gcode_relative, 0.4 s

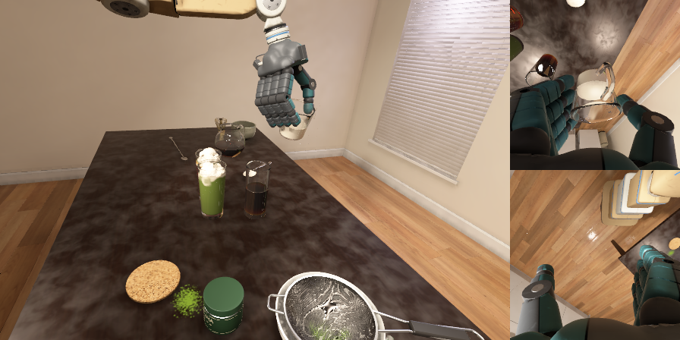R 290 -336 568, 0 0 -100, 0 100 0, 156, tips 0 -96 181, 43 93 184, 14 93 184, -14 93 184, -43 93 184. L 476 770 271, 35 5 -94, 37 91 19, 77, tips 0 55 180, 43 -48 184, 14 -48 184, -14 -48 184, -43 -48 184. Camera 678 74 437, -36 82 -44, 90 43 7

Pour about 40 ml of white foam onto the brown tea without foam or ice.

T1 G91 G1 X0.2 Y-0.2 Z-0.1
T2 G91 G1 X-16.5 Y-24.3 Z-11.3 A8.5 B11.2 C-6.2 S62.2
